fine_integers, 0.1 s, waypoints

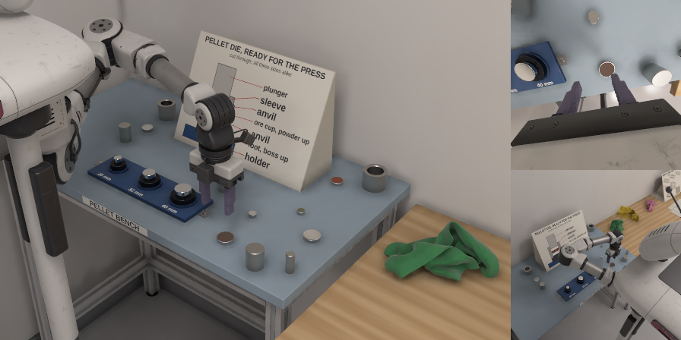R 515 -197 84, 1 1 -100, 1 -100 -1, 55. Base. Camera -449 -1058 992, 66 52 -54, 62 -79 0
51506,-19749,8431,-31324,-113,-92,5504,0,0,0

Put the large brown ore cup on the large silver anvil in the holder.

51237,-21775,8067,-31275,-36,-130,5504,-20,-30,-1
